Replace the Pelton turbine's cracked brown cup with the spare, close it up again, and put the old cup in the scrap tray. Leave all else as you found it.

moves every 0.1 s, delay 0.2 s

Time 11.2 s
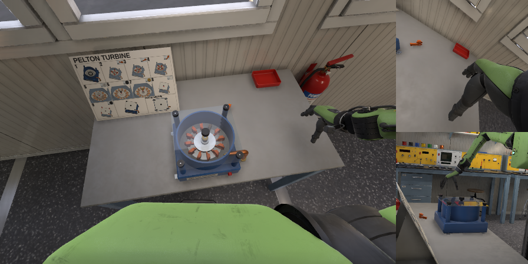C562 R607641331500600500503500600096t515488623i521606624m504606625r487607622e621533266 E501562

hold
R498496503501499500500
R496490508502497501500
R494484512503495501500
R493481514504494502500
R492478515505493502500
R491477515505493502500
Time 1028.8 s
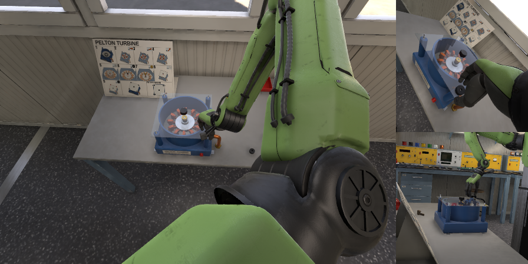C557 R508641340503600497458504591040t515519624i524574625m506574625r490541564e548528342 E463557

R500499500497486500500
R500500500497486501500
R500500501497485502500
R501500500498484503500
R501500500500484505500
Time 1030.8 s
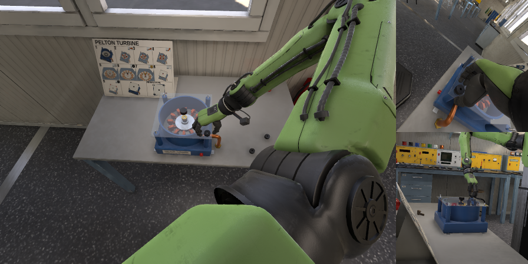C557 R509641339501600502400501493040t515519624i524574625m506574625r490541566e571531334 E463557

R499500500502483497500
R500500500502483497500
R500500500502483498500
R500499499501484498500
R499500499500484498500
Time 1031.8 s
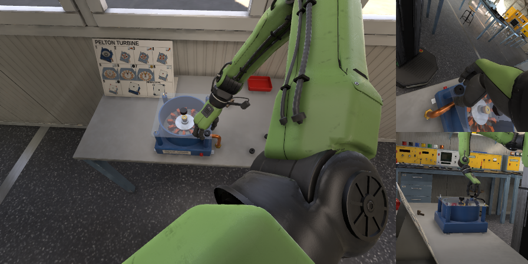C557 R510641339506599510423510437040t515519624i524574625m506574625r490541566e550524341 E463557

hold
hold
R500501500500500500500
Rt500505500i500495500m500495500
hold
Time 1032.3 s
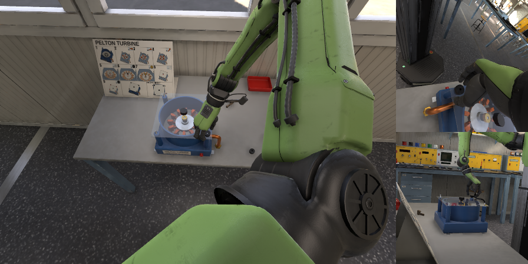C557 R510641339506599510431511428040t515519624i524574625m506574625r490541566e546524341 E463557

Rt500505500i500495500m500495500
Rt500504500i500495500m500495500
Rt500504500i500495500m500495500
Rt500504500i500495500m500495500
Rt500505500i500495500m500495500
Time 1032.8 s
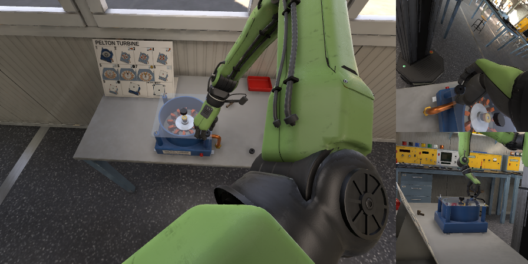C557 R510641339506599510431511428027t515525624i524567625m506567625r490541566e546524341 E463557

Rt500505500i500499500m500495500
Rt500503499i500497499m500499499
Rt501511497i499493498m500496498r500500499
Rt501515495i499491497m500493496r500500497
Rm500493497
R500500500500503501500t501514496i498491497m500492497r500500497
R500499500500508501500r500500497
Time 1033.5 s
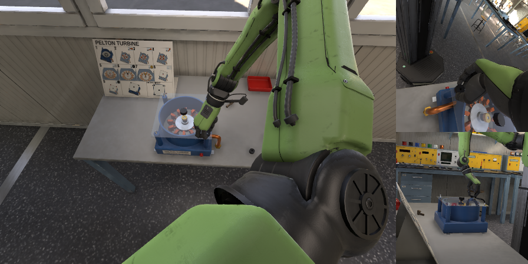C557 R510641339506599510431511428018t515530624i524563625m506563625r490541564e546524341 E463557

R500499500500512501500
R500499500501514501500r500500497
R499499500501515501500t502515496
R500499500500515502500t502514496r500501497
R500499500499515502500
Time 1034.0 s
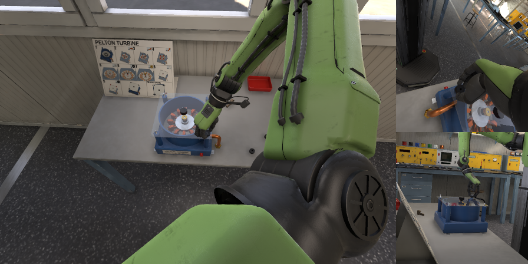C557 R510641339506599509419510442018t515530624i524563625m507562625r490541559e554525340 E463557

R500499500499516502500r500501498
R500499500499517502500r500501499
R500499501499517503500t503515496r500501499
R500500501498517503500t503514496
R500500501497518503500t503516495i498490497m499491496
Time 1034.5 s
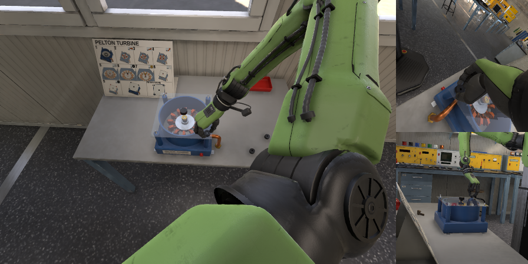C557 R510641339505600506405506468018t514530624i524563625m507563625r490542556e565528337 E463557

R499500500497518503500
R500501500497518502500
R499501500497518502500m500492497
R499501500498519502500t502518494i499489497
R499502500500519501500t502522493m500491496
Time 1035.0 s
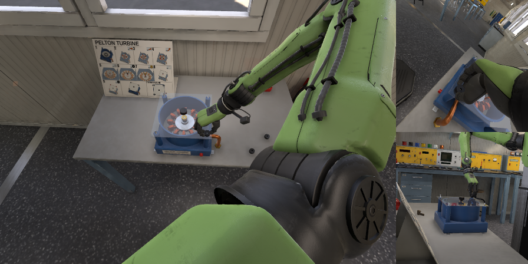C557 R509641339501600500400501500017t515530624i524563625m506562625r490543556e574533333 E463557

R499501499501519500500
R499501499501518499500t503522493
R500500500500518500500
R500499500498518500500
R501499500497518501500
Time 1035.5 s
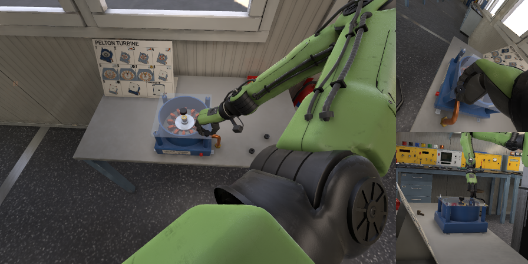C557 R508641340501600500405501531017t514529624i524561625m506561625r490543556e578536331 E463557

R500499500496518500500
R500499501495518498500
R499499501496517496500t505518494i498492497m500492497
R498500500498517495500t504515496i498493498m500494498
R498499500500516496500
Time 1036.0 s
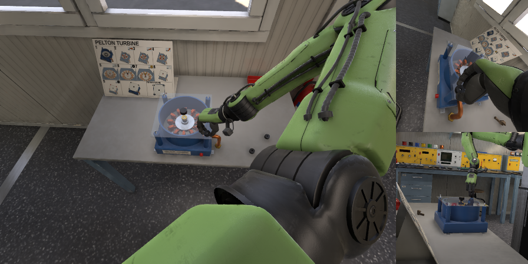C557 R509641340501600493422505563017t514530624i525562626m506562625r490543556e574533333 E463557

R498499499501516496500t503518495i498492497m499493497
R498499499502515497500t503521494i498491497m499492497
R498499499503514498500t503518494i498491497m500493497
R499500499504514500500t503520493i498491497m500492497
R499500499504514501500t504522492i498490496m500491496
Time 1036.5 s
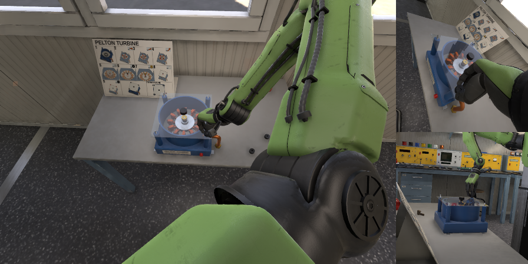C557 R509641340505600493444508582018t515529625i524562625m506561625r490543556e556528340 E463557

R499500499503510501500
hold
hold
R499500499500500500500
hold
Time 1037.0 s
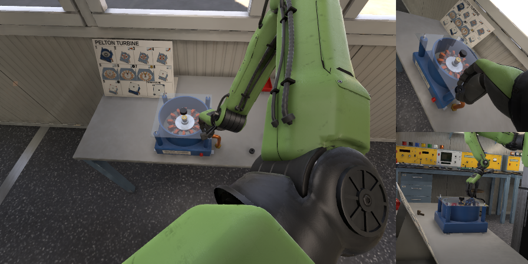C557 R508641340503600497458504591017t515530624i524562625m506561625r490543556e547528342 E463557

hold
R499500500500500500500t502511497i499495499m500495498
Rt501500500i500501500m500499500
Rt500499500i500502500m500502500
Rt500498500i500503500m500503500
Rt500497500i500504500m500504500
Rt501493500i500508500m500509500r500499502
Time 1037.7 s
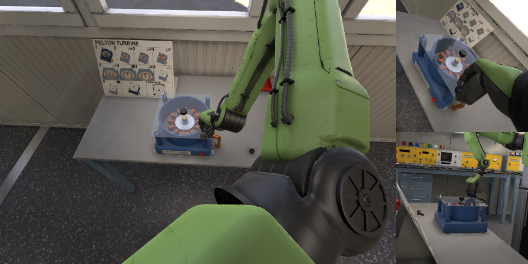C557 R508641340503600497459504591021t515527624i524564625m506563625r490543556e547528342 E463557

Rt501492500i500508500m500510500r500499505
Rt500495500i500506500m500507500r500499505
Rr500499506
Rr500499505
R500500500499497499500r500499504
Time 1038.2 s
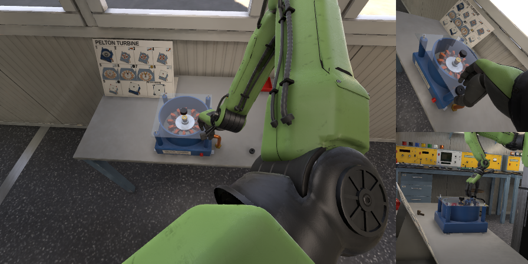C557 R508641340503600497459504591039t515520624i524573625m506574625r490542560e547528342 E463557

R499499500498492499500
R499499500497488499500
R500499501496486500500
R501500501496485501500
R501500501497485502500
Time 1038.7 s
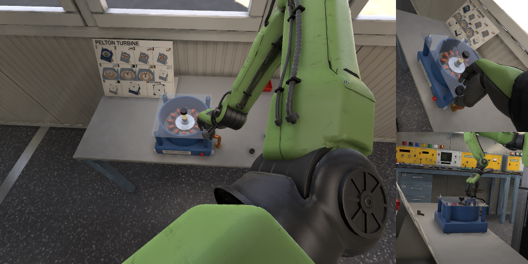C557 R508641340505600494448508585040t515519624i524574625m506574625r490540565e556527340 E463557

R501500500498485503500
R501500499500484504500
R501500499502483505500
R501500499503483504500
R500501499504483503500
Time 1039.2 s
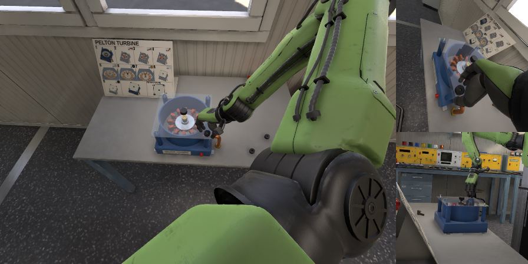C557 R509641340502600492425507566040t515519624i524574625m506574625r490540566e575533333 E463557

R499501499505482501500
R499501499504482500500
R499501500503482500500
R499501501501482500500
R500501500499482500500
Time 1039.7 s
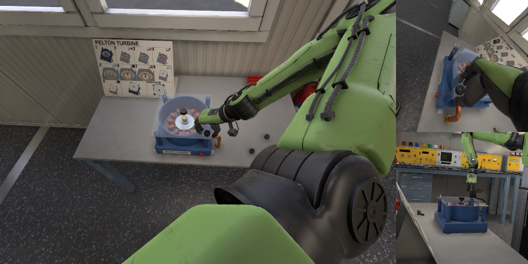C557 R509641340500600500408500539040t515519624i524574625m506574625r490540566e580537330 E463557

R500500500498482500500
R500499500499481500500
R500498500501481499500
R500498499502482498500
R500498499503482498500
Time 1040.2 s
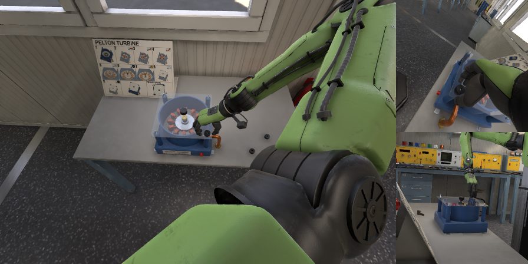C557 R509641340500600500400500506040t515519624i524574625m506574625r490540566e575533333 E463557

R499499499503482498500
R499499500503482497500
R500500500502483497500
R500500499502483497500
R500500499502483498500
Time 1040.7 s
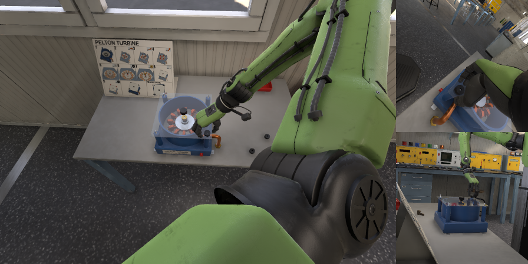C557 R509640339504600505404505473040t515519624i524574625m506574625r490540566e565528337 E463557

R500499499501484498500
R500500499501484498500
R500500499501485498500
R499500500500485498500
R500500500500486498500
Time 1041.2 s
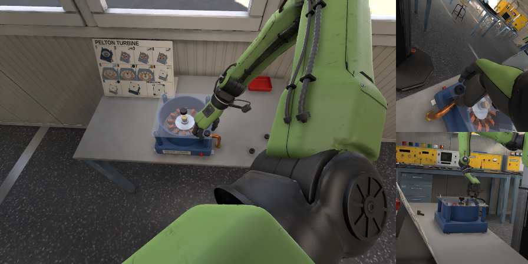C557 R510641339505599509417510446040t515519624i524574625m506574625r490540566e554525340 E463557

R500500500499487499500
R500499500499490499500
R500500500
R500500500
hold
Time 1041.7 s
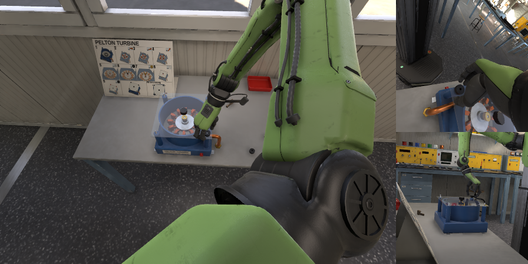C557 R510641339505599509431511428040t515519624i524574625m506574625r490540566e547524341 E463557

Rt500505500i500495500m500495500
hold
Rt500505500i500495500m500495500
R500500500500499500500t500504500i500495500m500495500
Rt500504500i500495500m500495500
Rt500504500i500495500m500495500
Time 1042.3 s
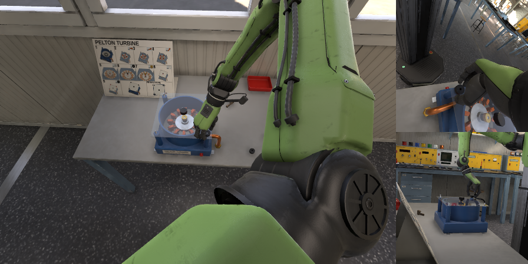C557 R510641339506599510431511429029t515525624i524568625m506569625r490540566e547524341 E463557

Rt500504500i500495500m500495500
Rt500504500i499500500m500495500
Rt500503499i499498499m500498499
Rt501511497i499494498m500495497r500500499
Rt501515495i499491497m500493496r500500497
hold
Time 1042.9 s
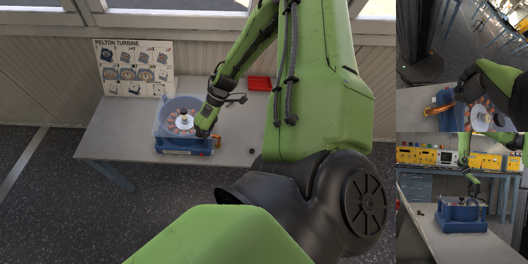C557 R510641339505599510431511428019t515529624i524564625m506562625r490540565e546524341 E463557

R500499500501503500500t501514496r500500497
R500499500501508501500r500500497
R500499500501513501500i499492498
R500499500500514501500r500500497
R500499500500515501500
R499499500500515502500t502514496i498491498m500492497r500501497
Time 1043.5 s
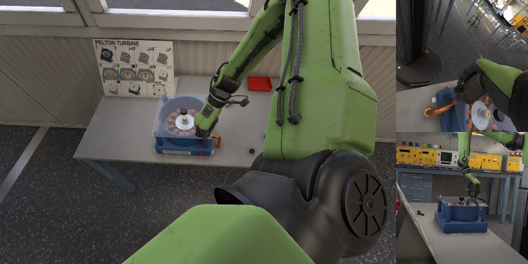C557 R510641339506599510422511438018t514530624i524563625m506563625r490540560e552524340 E463557

R500499500500516502500t502513496
R500499500499516502500
R500499500499517502500t503513496r500501499
R500500500498517503500
R500500500498517503500
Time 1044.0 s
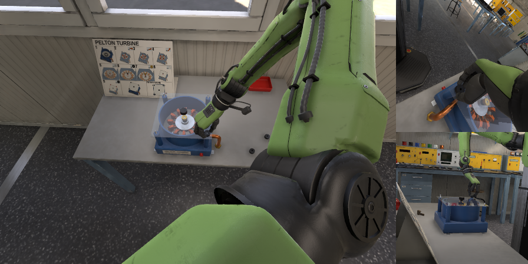C557 R510641339505600507409508459018t514530624i524563626m506563625r490541557e561527338 E463557

R500500501498518503500r500501499
R500500501497518502500
R500501500497518502500
R500501500498518502500
R500501500498519502500t502515496i499492497
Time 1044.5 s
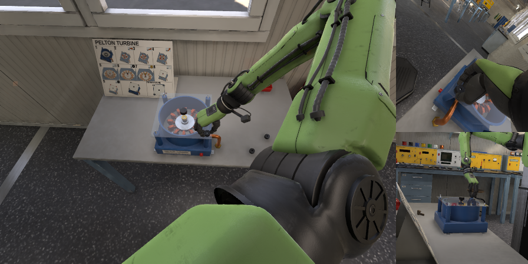C557 R509641340502600501400502493018t515530624i524563626m506562625r490543556e573532334 E463557

R500502500499519501500t503518495i499491497m499493497
R499502500501518500500t503520494i498490497m499491497
R499501500502518499500t504521493m499491496
R500500500500519500500i498491497
R500499501498518500500m500492497
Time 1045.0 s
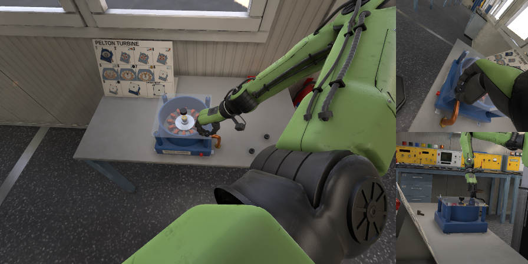C557 R508641340500600500404500527017t515529624i524562625m506561625r490543556e579536331 E463557

R500499501497518500500
R500499501496518500500
R500499501496518498500
R499499501496517496500
R498499501497516495500
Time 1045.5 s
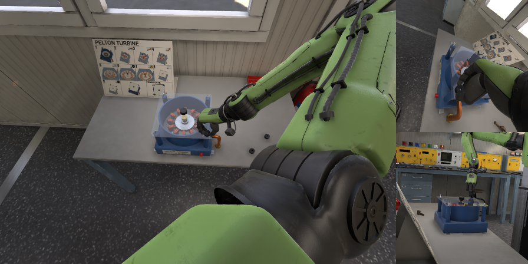C557 R509641340500600495418503558017t516530624i524562626m506561625r490543556e577535331 E463557

R498499500499516496500t501517495m500493497
R498499500501516496500t501520494
R498499499503516497500t501518495i499491497m500494497
R498499499504515498500t501515496i499493498m500495498
R498500499504514500500t502517495i498492497m500494497
